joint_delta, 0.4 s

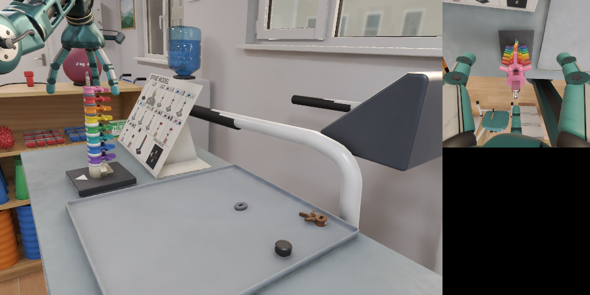R joints -45 38 90 12 -88 166, 444 391 1125, 0 1 -100, -46 -89 -1, 148, tips 0 -84 153, 73 42 153, -73 42 152. Torso joints 840. Base. Camera 272 -439 1231, 55 77 -31, 82 -57 4

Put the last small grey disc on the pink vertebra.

R550518541528436479500t500500500i500500500m500500500 B500500500
